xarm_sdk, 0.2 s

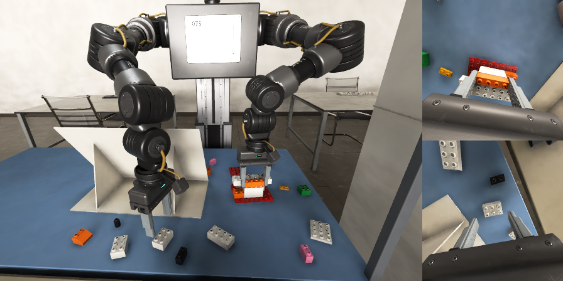R 621 -155 71, 0 0 -100, 93 -36 0, 62. L 463 114 66, -1 0 -100, 6 -100 0, 62. Base. Camera 996 -26 436, -92 1 -38, 2 100 -2
right.set_servo_cartesian([620.8, -154.8, 70.7, 179.9, -0.1, 68.7])
right.set_gripper_position(481)
left.set_servo_cartesian([463.1, 114.3, 66.3, 180.0, 0.3, 3.4])
left.set_gripper_position(481)
base.move(0.0, 0.0, 0.0)

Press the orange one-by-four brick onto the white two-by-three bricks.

right.set_servo_cartesian([621.0, -154.6, 70.3, 180.0, -0.1, 68.7])
left.set_servo_cartesian([462.4, 115.3, 65.2, 180.1, 0.2, 3.4])
left.set_gripper_position(405)
